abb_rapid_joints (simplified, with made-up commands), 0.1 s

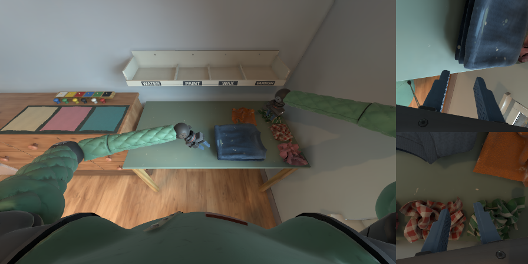R joints 71 60 -94 87 71 -64 -81, 820 -528 923, 15 -9 -98, 91 40 10, 34. L joints 47 39 -80 115 65 -49 69, 573 -46 908, 0 -64 -77, 0 -77 64, 36. Torso joints 869. Base. Head 0 52. Camera 139 -4 1621, 61 0 -79, 0 -100 0
T_ROB_R: MoveAbsJ [71.1,60.4,-94.2,86.8,71.1,-63.8,-80.6], v10, fine, tool0;
T_ROB_R: g_MoveTo 34.4;
T_ROB_L: MoveAbsJ [46.8,39.4,-80.2,115.1,65.3,-49.0,68.6], v10, fine, tool0;
T_ROB_L: g_MoveTo 36.2;
Set_torso [869.2];
Set_base [0.0,0.0,0.0];
Set_head [0.0,51.9];

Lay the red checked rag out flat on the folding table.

T_ROB_R: MoveAbsJ [70.3,59.9,-94.5,83.8,72.0,-63.5,-74.5], v150, fine, tool0;
T_ROB_R: g_MoveTo 37.4;
T_ROB_L: MoveAbsJ [46.7,39.4,-80.3,115.1,65.3,-49.0,68.6], v10, fine, tool0;
